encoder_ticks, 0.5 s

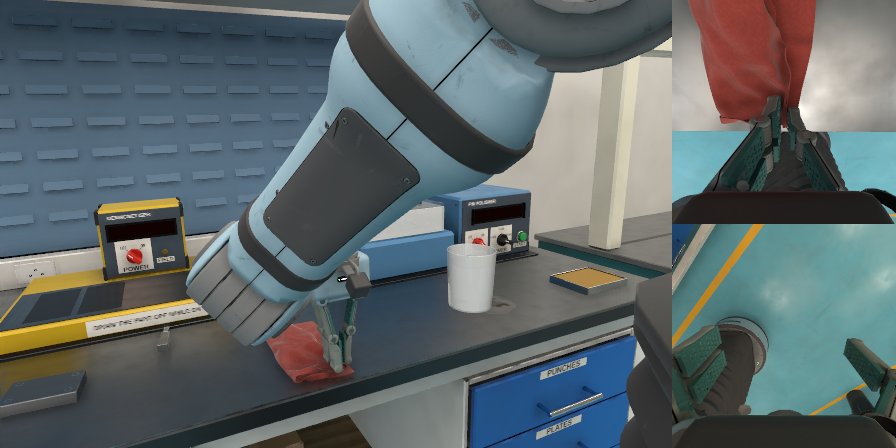R joints 68 21 46 9 -115 -16, 521 -387 180, 0 0 -100, 0 -100 0, 120. L joints 14 47 88 47 -103 44, 352 451 27, 0 0 -100, 71 -70 0, 7. Torso joints 343. Camera -171 233 339, 90 37 -21, 37 -93 -4
2822,2292,2571,2147,738,1862,120,2209,2581,3053,2578,875,2552,7,343

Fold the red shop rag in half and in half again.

2822,2292,2570,2147,738,1862,120,2242,2527,3040,2523,854,2526,16,343
